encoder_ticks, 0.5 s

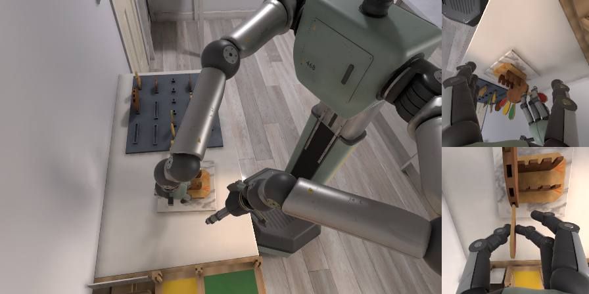R joints 92 -14 -132 40 -75 26 -7, 628 -50 144, -3 -24 -97, -88 46 -8, 1, tips 0 -13 145, 23 35 147, 0 5 143, -23 34 147. L joints 94 43 -110 112 -47 -1 -9, 503 86 184, 10 -41 -90, 97 24 0, 126, tips 0 76 145, 23 -74 147, 0 -74 147, -23 -74 147. Torso joints 834. Base. Camera 725 344 954, -34 -48 -81, -84 53 4
3090,1891,546,2508,1196,2347,1972,1,0,-13,145,23,35,147,0,5,143,-23,34,147,3112,2539,792,3325,1509,2041,1942,126,0,76,145,23,-74,147,0,-74,147,-23,-74,147,834,0,0,2048

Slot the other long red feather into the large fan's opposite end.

3091,1898,551,2519,1198,2340,1975,0,0,-6,142,23,35,147,0,-2,139,-23,34,147,3112,2539,792,3325,1509,2040,1943,126,0,76,145,23,-74,147,0,-74,147,-23,-74,147,834,0,0,2048
